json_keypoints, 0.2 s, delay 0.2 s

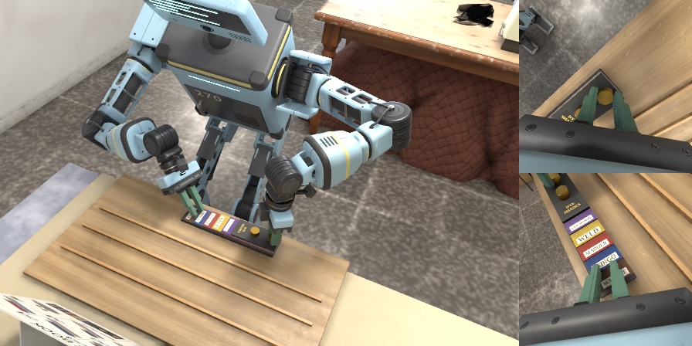R 498 111 790, 24 63 -74, 93 -36 0, 16. L 507 337 810, 0 0 -100, 82 57 0, 25. Camera 1271 534 1723, -71 -23 -67, -38 92 8
{"right": {"points": [469.7, 34.8, 878.6, 481.7, 116.9, 790.1, 515.0, 104.2, 790.0]}, "left": {"points": [506.9, 337.4, 929.8, 525.5, 349.8, 809.8, 488.7, 324.5, 809.8]}}

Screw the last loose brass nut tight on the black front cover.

{"right": {"points": [470.2, 35.7, 874.4, 481.9, 116.9, 785.0, 515.3, 104.1, 784.9]}, "left": {"points": [507.3, 336.6, 929.8, 516.6, 340.2, 809.8, 498.3, 332.3, 809.8]}}
